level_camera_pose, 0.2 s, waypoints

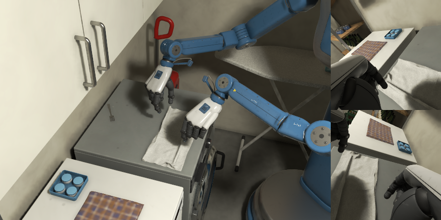R -4 1086 1341, 15 99 -2, -67 9 -74, 37, tips 21 26 176, 21 107 178, 9 62 105, -14 57 94, -30 56 84. L 118 1093 1146, -13 99 6, 75 6 66, 37, tips 21 -26 177, 21 -107 178, 9 -62 105, -14 -57 94, -30 -56 85. Camera 2044, 0 64 77, 100 0 0
R499771585515599498433509426037t500500500i500500500m500500500r500500500l500500500 L530773536487599506575506566037t500500500i500500500m500500500r500500500l500500500

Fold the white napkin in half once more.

R496774577517598495454504411037t501500500 L528775544485599505562505578038
